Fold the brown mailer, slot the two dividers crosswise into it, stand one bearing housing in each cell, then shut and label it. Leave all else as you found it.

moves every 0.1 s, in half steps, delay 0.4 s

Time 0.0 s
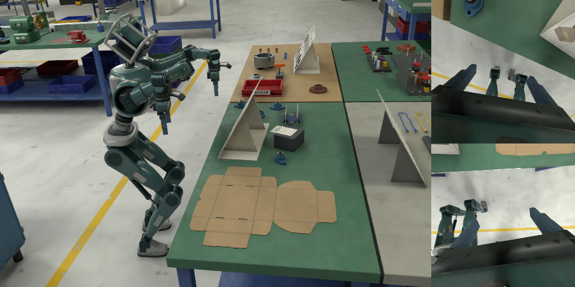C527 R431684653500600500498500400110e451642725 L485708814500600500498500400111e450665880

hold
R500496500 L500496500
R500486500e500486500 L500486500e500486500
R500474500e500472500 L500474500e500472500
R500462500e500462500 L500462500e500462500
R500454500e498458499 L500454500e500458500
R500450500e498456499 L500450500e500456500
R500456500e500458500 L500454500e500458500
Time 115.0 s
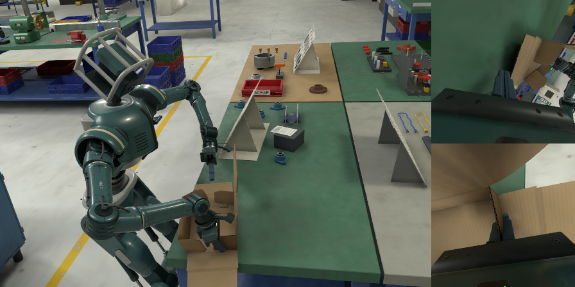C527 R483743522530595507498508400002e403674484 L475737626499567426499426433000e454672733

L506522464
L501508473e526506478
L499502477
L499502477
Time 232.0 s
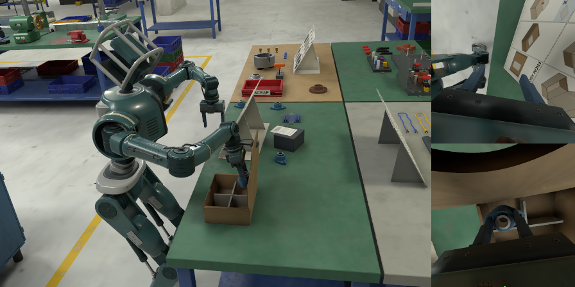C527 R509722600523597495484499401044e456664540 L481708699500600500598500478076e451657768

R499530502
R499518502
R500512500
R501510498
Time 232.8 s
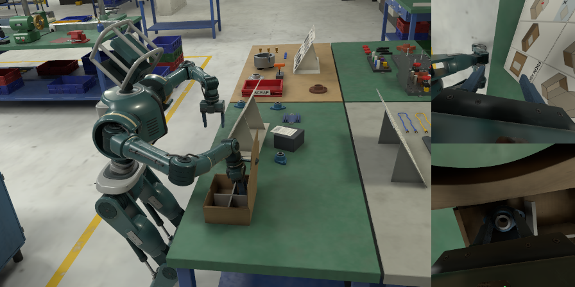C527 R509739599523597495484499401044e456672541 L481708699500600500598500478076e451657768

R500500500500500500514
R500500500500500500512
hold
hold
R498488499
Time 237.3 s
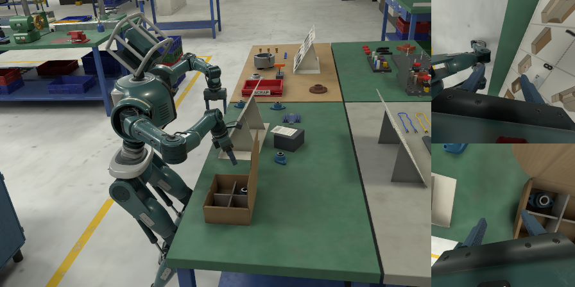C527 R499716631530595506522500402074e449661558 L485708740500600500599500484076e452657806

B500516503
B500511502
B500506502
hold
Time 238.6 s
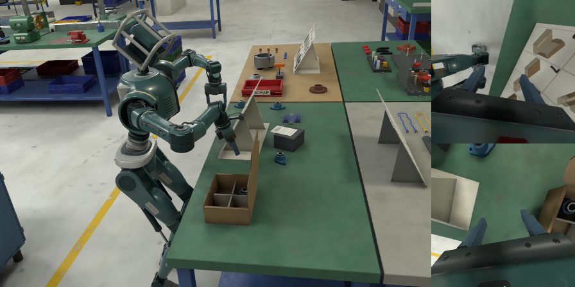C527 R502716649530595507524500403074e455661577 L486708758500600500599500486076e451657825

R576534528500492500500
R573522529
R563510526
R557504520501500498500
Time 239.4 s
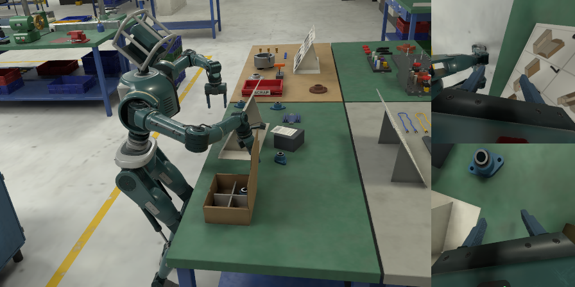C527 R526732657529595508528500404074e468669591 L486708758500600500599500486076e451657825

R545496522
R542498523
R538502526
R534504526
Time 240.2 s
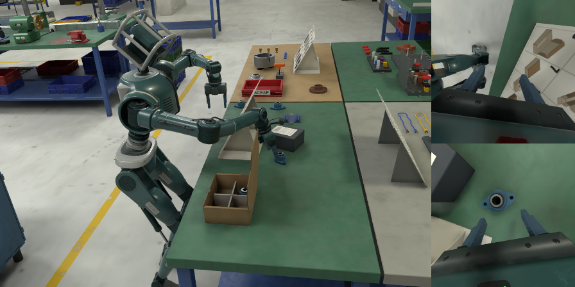C527 R547732666529595509528500404074e478670609 L486708758500600500599500486076e451657825

hold
R500502500500500500496
R504510500
R509518500500500500493
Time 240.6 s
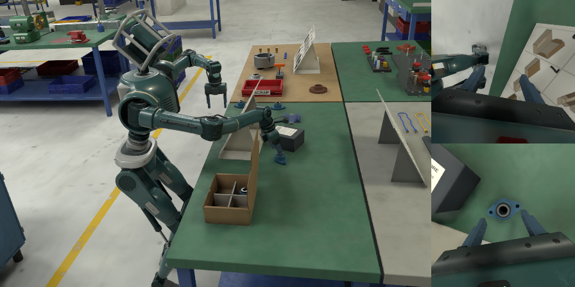C527 R552733669529595508528500404074e480671615 L486708758500600500599500486076e451657825

R512524502500498500500
R511526504500498500496
R510526503
R509524505
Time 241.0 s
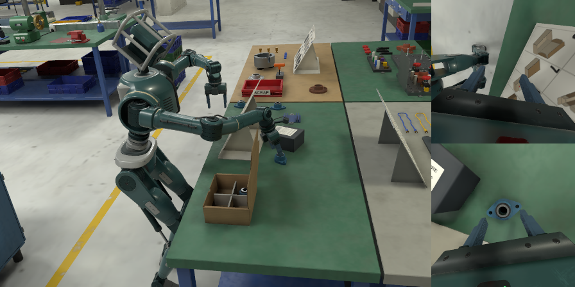C527 R552734669529595508528500404070e480671615 L486708758500600500599500486076e451657825

R504514505
hold
R500500500
R501500498500500500460
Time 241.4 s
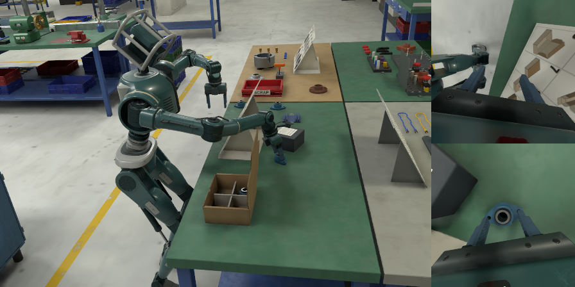C527 R555739670529595509529500404062e481674619 L486708758500600500599500486076e451657825

R501500498500500500460
R500500500500500500460
R500500500500500500460
R499500502500500500490
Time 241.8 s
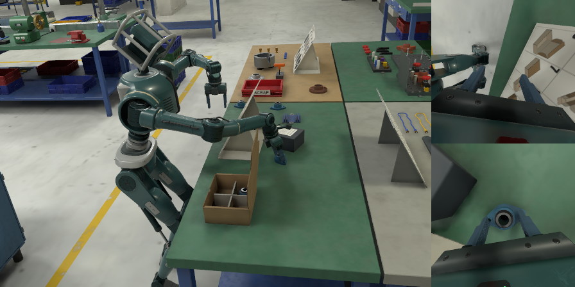C527 R555741670529595509529500404062e481675620 L486708758500600500599500486076e451657825

R499500502500500500490
R500500500500500500490
hold
hold
hold
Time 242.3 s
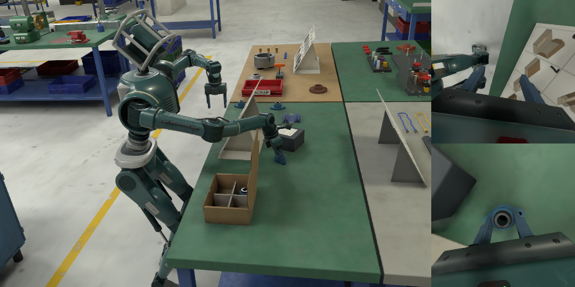C527 R555741670529595509529500404044e481675620 L486708758500600500599500486076e451657825

hold
R496488498
R494474494
R494464494
R486464492
R457468474
R434472454
R432484458
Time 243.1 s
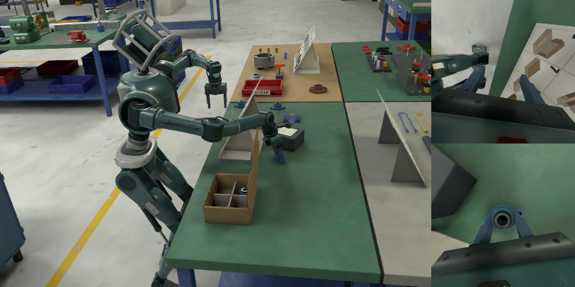C527 R554738669529595509529500404044e481674619 L486708758500600500599500486076e451657825

R442494473
R449496481
R449494481
R449494481
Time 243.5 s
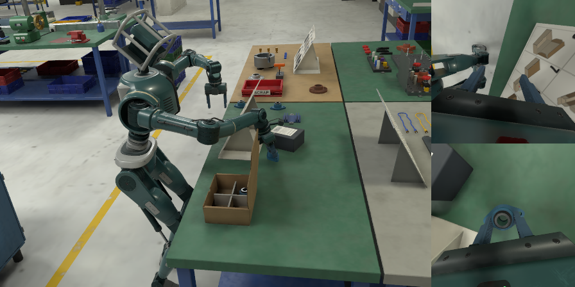C527 R544732663530595509529500404044e477670607 L486708758500600500599500486076e451657825

R449494485
R444494485
R442490482
R441484479500502500500
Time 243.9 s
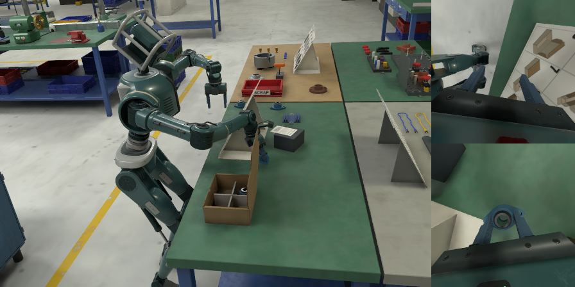C527 R532732658529595509529500404044e471669596 L486708758500600500599500486076e451657825

R439480478500504500500
R442478477500506500500
R445474472500506500500
R451468464500510500500
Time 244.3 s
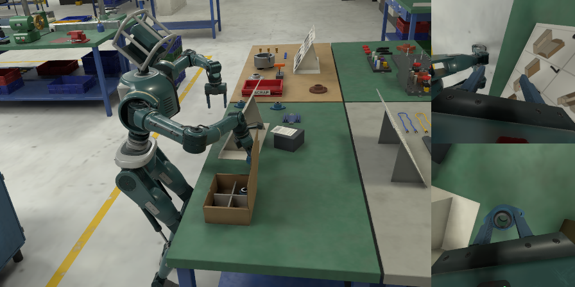C527 R520730654529595509529500404044e465668588 L486708758500600500599500486076e451657825

R457464454500514500500
R461462451500516500500
R466464449500516500500
R479474434500518500500
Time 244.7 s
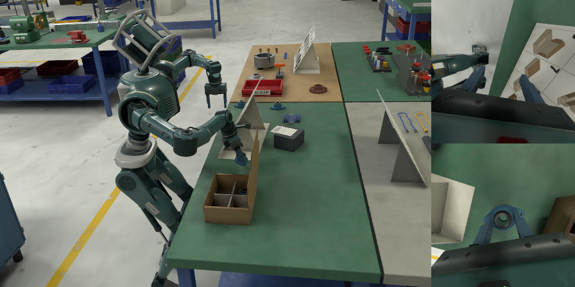C527 R507725648530595507524500403044e457666580 L486708758500600500599500486076e451657825

R489486416500520500500
R489494412500520500500
R487496411500520500500
R492496411500520500500
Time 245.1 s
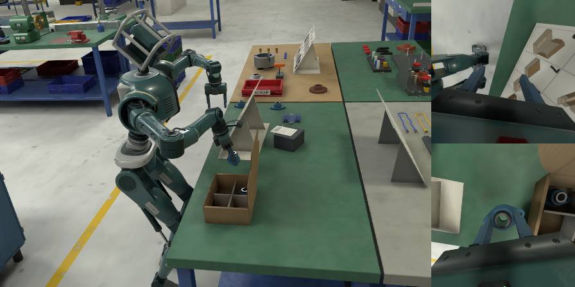C527 R499718637531595504512500401044e446663572 L486708758500600500599500486076e451657825

R498496412498520499500
R504498411498518499500
R506500405500514500500
R503502403500512500500
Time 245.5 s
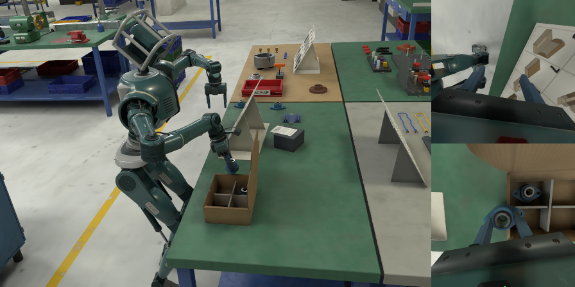C527 R497717617531595499497500400044e430662565 L486708758500600500599500486076e451657825

R501502407500512500500
R503502408498512499500
R504502413498512499500
R504504438
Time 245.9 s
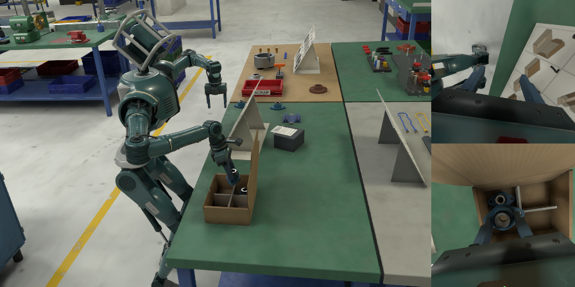C527 R498717597530595496485500401044e418661562 L486708758500600500599500486076e451657825

R505504466
R503504481
R504504484
R503502490
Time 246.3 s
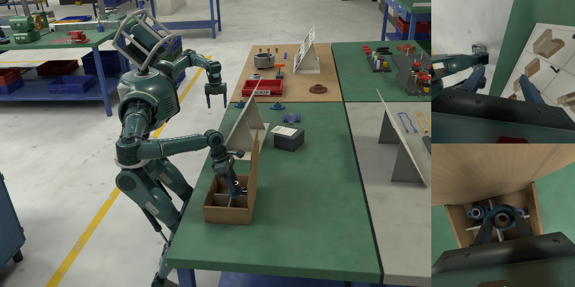C527 R498719578530595492476500403044e410661562 L486708758500600500599500486076e451657825

R501500498
hold
hold
R503504499
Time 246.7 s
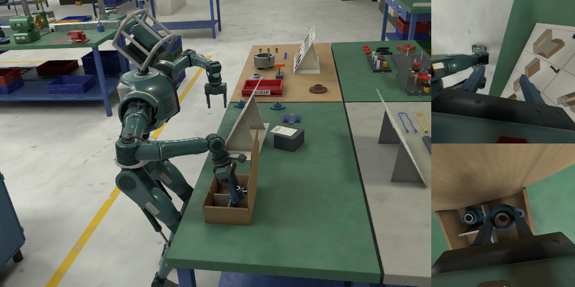C527 R499720573530595492476500403044e410661562 L486708758500600500599500486076e451657825

R505512498500498500500
R506516497500496500500
R505518496500496500500
R502524496
R501530498
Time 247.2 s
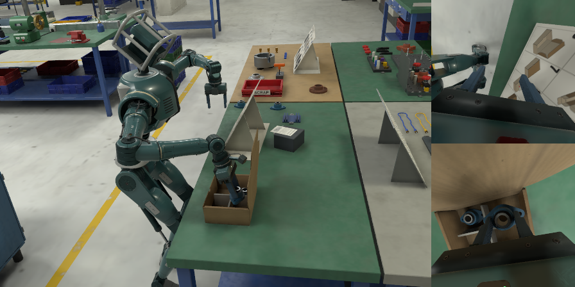C527 R500721573530595492476500403044e410661562 L486708758500600500599500486076e451657825

R500532500
R500532500e510498499
R499532502
R498530504
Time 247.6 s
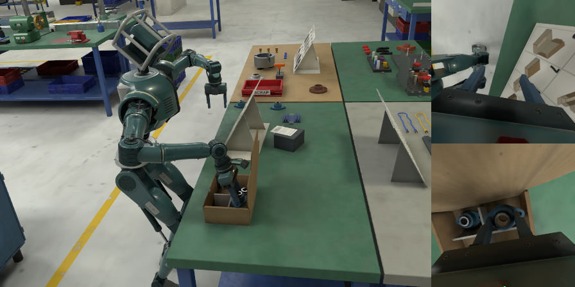C527 R501726572530595493478500402044e412662562 L486708758500600500599500486076e451657825

R496524503
R499516502
R501512503
R502510501
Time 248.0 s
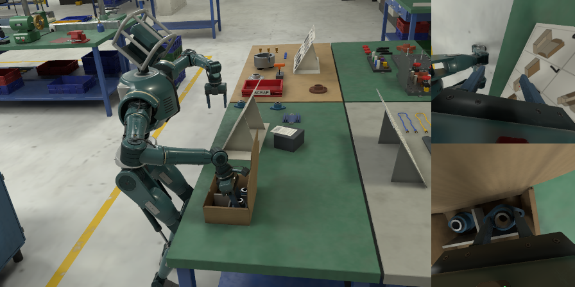C527 R501734572530595493478500402044e414662562 L486708758500600500599500486076e451657825

R503504499
hold
hold
hold
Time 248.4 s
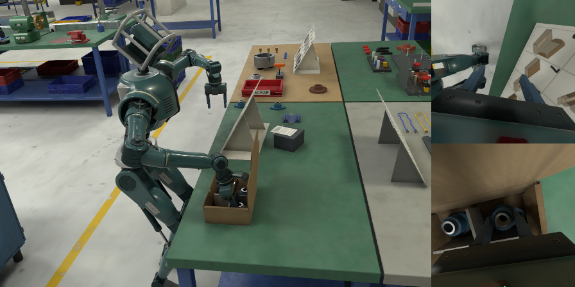C527 R501739572530595493478500402044e415663562 L486708758500600500599500486076e451657825

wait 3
R497496501
hold
R500496500
hold
R500500500500500500515
R499498502500500500512
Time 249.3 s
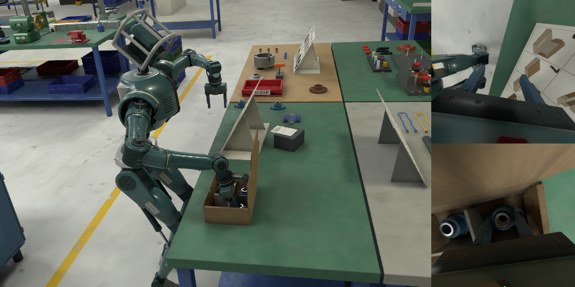C527 R501740572530595493478500402044e415663562 L486708758500600500599500486076e451657825

R497494501
R494478499
R493458501
R494448503
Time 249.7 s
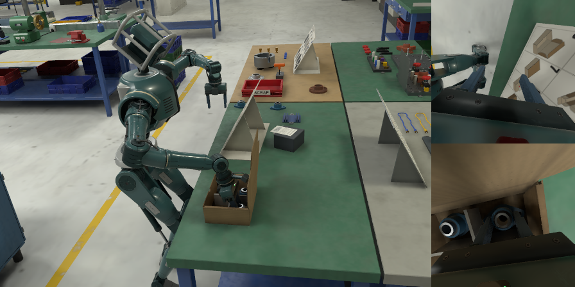C527 R501740572530595493478500402046e415663562 L486708758500600500599500486076e451657825

R493446505
R493446505
R490448506500500500507
R475454520501506503500
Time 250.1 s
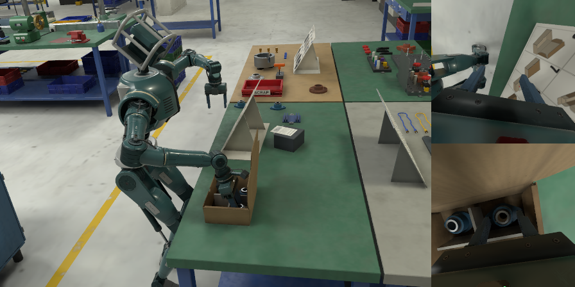C527 R500735572530595493478500402056e413662562 L486708758500600500599500486076e451657825

R458458534502512508508
R450458541501516510500
R452460542502514508500
R471476528502508505500
